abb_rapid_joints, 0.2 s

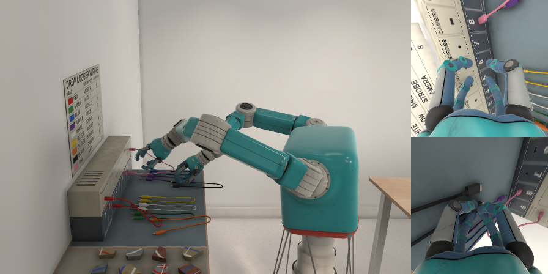R joints 103 30 -89 97 -133 62 -49, 576 38 21, 70 26 -66, 69 -50 53, 6, tips 0 -14 123, 4 0 118, 0 6 119, -18 0 124. L joints 120 53 -105 96 -115 54 -53, 657 167 136, 77 0 -64, -45 -70 -55, 38, tips 0 25 123, 25 0 123, 0 -26 123, -26 0 123. Torso joints 279. Base. Camera 0 1380 650, 31 -91 -29, -94 -33 2
T_ROB_R: MoveAbsJ [102.7,29.8,-89.3,96.5,-133.2,61.6,-49.5], vmax, fine, tool0;
T_ROB_R: g_MoveTo 6.3;
T_ROB_R: Set_thumb [0.0,-13.6,122.7];
T_ROB_R: Set_index [3.8,0.0,118.1];
T_ROB_R: Set_middle [0.0,6.1,118.8];
T_ROB_R: Set_ring [-17.7,0.0,123.8];
T_ROB_L: MoveAbsJ [120.0,53.4,-104.7,95.9,-115.0,54.4,-52.8], vmax, fine, tool0;
T_ROB_L: g_MoveTo 37.5;
T_ROB_L: Set_thumb [0.0,25.3,123.2];
T_ROB_L: Set_index [25.1,0.0,123.2];
T_ROB_L: Set_middle [0.0,-25.6,123.0];
T_ROB_L: Set_ring [-25.9,0.0,123.0];
Set_torso [278.5];
Set_base [0.0,0.0,0.0];

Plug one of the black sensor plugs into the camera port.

T_ROB_R: MoveAbsJ [102.6,29.9,-89.3,96.4,-133.2,61.3,-49.4], vmax, fine, tool0;
T_ROB_R: g_MoveTo 35.4;
T_ROB_R: Set_thumb [0.0,-26.6,122.7];
T_ROB_R: Set_index [25.3,0.0,122.9];
T_ROB_R: Set_middle [0.0,25.7,122.7];
T_ROB_R: Set_ring [-26.1,0.0,122.6];
T_ROB_L: Set_thumb [0.0,25.6,123.1];
T_ROB_L: Set_index [25.4,0.0,123.3];
T_ROB_L: Set_middle [0.0,-25.7,123.0];
T_ROB_L: Set_ring [-25.8,0.0,123.0];
